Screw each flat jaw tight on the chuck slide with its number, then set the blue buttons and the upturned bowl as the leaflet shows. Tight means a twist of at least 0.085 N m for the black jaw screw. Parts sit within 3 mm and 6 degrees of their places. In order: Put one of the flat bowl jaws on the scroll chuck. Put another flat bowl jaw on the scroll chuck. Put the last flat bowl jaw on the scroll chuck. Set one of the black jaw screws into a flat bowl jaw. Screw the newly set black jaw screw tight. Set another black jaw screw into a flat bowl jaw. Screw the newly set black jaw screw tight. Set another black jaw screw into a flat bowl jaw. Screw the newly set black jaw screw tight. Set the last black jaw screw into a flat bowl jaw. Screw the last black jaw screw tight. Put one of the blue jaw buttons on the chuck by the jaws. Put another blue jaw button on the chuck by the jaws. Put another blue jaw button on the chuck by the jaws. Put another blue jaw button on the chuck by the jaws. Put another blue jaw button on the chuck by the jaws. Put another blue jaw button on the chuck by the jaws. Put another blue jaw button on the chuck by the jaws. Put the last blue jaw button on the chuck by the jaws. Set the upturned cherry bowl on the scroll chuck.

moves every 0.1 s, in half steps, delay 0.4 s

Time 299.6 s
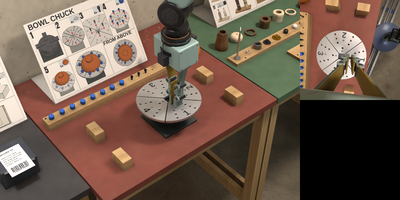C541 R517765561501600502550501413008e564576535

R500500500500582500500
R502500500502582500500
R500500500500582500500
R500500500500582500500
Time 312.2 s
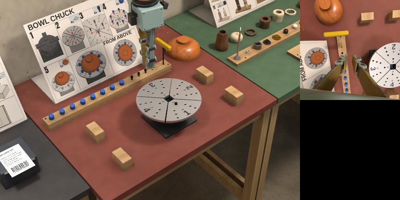C541 R492769620502600498551497414021e555601569

hold
R500500500504500501500
hold
hold
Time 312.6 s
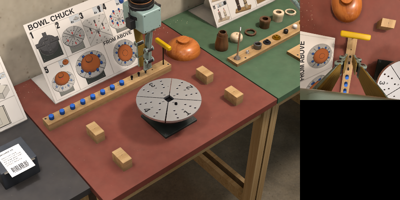C541 R490776625501600499562498422021e553607573

hold
hold
R502508498
R502516498
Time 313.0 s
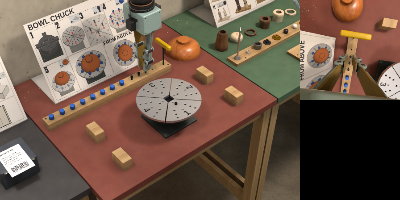C541 R490776625501600501562500422021e553607573

R502520500500502500500
R502518500500502500479
hold
hold
hold
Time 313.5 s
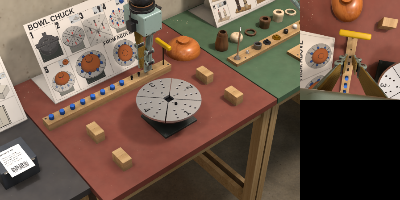C541 R490778625501600501562500422021e552608573

hold
hold
R502498500
R502484498
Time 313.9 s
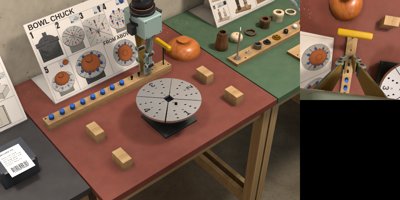C541 R490779625501600501562500421009e551608574

R501468496500496500500
R505448485500486500500
R512438474498474500500
R524436453498456498500
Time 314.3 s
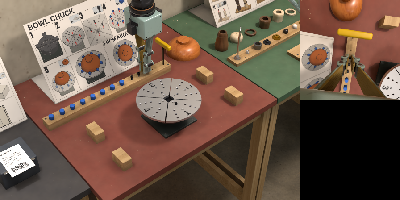C541 R491779625501600501562500421009e552608573

R534444439498440498500
R538456430498430498500
R540464426498428498500
R539478424497426496500
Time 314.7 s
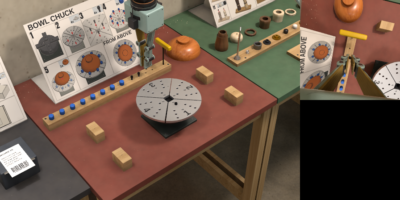C541 R492768621500600501572501431009e557597567

R541484422497426496500
R541488422497424496500
R541492420497424496500
R543496421497428496500
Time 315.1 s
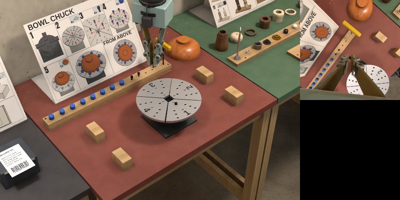C541 R501759606499600502597502474009e564585556

R542500426495430497500
R537506434495438497500
R527512448495450497500
R516516465498468498500
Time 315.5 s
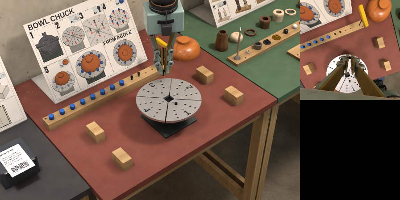C541 R510757589499600502596500529009e569577547

R509516480498480498500
R503510491
hold
hold
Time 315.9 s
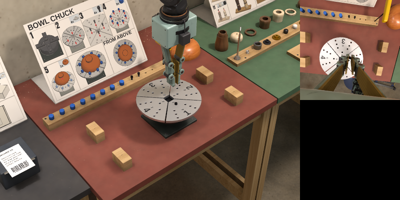C541 R517758577499600501576500565009e570575542

hold
hold
hold
hold
